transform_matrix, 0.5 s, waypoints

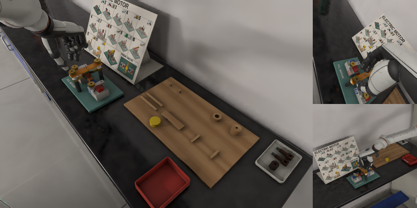R 629 220 162, 4 1 -100, 95 32 4, 38, tips 22 36 176, 34 96 178, 9 96 178, -14 57 92, -31 56 84. Base. Camera 216 -368 606, 60 33 -73, 47 -88 -1
matrix: -0.321 0.946 0.038 0.629 0.947 0.321 0.006 0.220 -0.006 0.038 -0.999 0.162; gripper: 0.038; thumb: 0.022 0.036 0.176; index: 0.034 0.096 0.178; middle: 0.009 0.096 0.178; ring: -0.014 0.057 0.092; little: -0.031 0.056 0.084
base: 0.000 0.000 0.000

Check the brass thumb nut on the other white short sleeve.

matrix: -0.701 0.712 0.030 0.657 0.713 0.701 0.027 0.211 -0.002 0.040 -0.999 0.191; thumb: 0.022 0.037 0.176; index: 0.033 0.096 0.178; ring: -0.014 0.057 0.094; little: -0.030 0.055 0.084
